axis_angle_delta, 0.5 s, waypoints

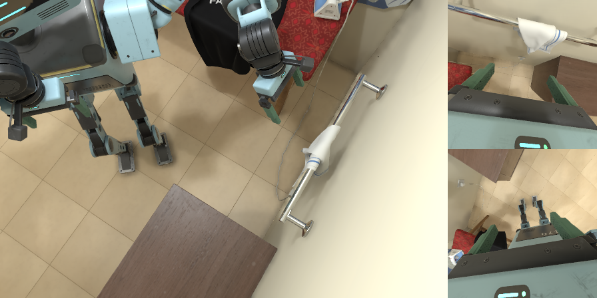R 294 54 1275, 0 0 -100, 0 -100 0, 110. L 337 586 1189, 35 35 -87, 70 -72 -1, 110. Camera 653 351 1981, -28 6 -96, 23 97 0

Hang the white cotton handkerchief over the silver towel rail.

done
